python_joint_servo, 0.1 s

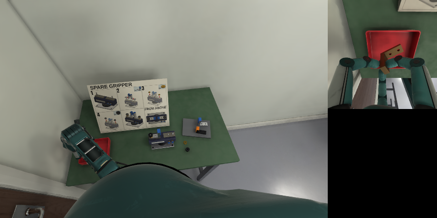R joints -31 22 81 12 -65 161, 490 274 86, 0 0 -100, -66 -75 0, 16, tips 0 -16 136, 15 9 137, -13 8 138. Torso joints 811. Base. Camera 98 -23 845, 54 -18 -82, -32 -95 0
arm.servo_j([-0.545, 0.387, 1.406, 0.216, -1.127, 2.813])
arm.gripper.move(0.016)
arm.move_thumb(0.000, -0.016, 0.136)
arm.move_index(0.015, 0.009, 0.137)
arm.move_middle(-0.013, 0.008, 0.138)
torso.move(0.811)
base.move(0.000, 0.000, 0.000)

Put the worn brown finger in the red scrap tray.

arm.servo_j([-0.546, 0.385, 1.366, 0.219, -1.086, 2.805])
arm.gripper.move(0.002)
arm.move_thumb(0.000, -0.005, 0.128)
arm.move_index(-0.004, 0.001, 0.124)
arm.move_middle(0.007, -0.001, 0.120)
